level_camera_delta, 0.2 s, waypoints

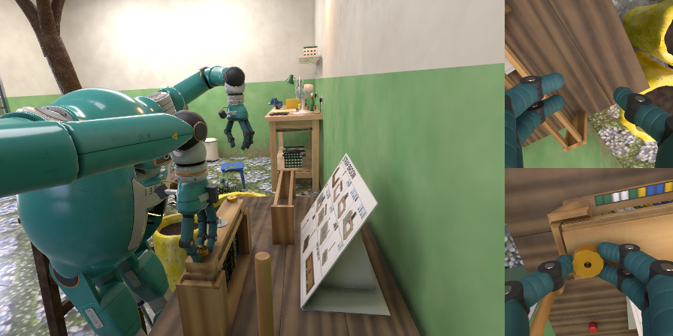R -120 308 516, 0 100 0, 27 0 96, 20, tips 0 -21 145, 12 16 146, -12 15 146. L -61 212 1057, 0 100 -1, -74 0 67, 46, tips 0 32 145, 12 -31 146, -12 -31 146. Base. Camera 504, -2 28 96, 100 6 0

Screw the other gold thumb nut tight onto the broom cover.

R500502500500533500486t500517494i500486495m500487496 L500500500500500500501t500500500i500499500m500500500
